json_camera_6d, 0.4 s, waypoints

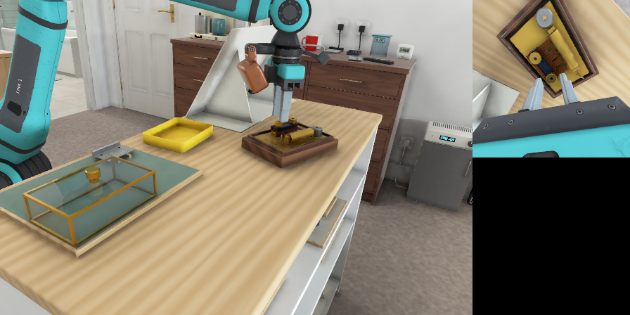R 105 -105 809, -5 91 42, 27 42 -87, 32. Camera 334, 5 -90 -42
{"arm": {"position": [0.105, -0.105, 0.809], "rotation": [0.963, -0.072, 0.260, 0.266, 0.419, -0.868], "gripper": 0.032}}

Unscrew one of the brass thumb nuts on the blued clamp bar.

{"arm": {"position": [0.103, -0.088, 0.817], "rotation": [0.963, -0.071, 0.260, 0.265, 0.419, -0.868], "gripper": 0.032}}
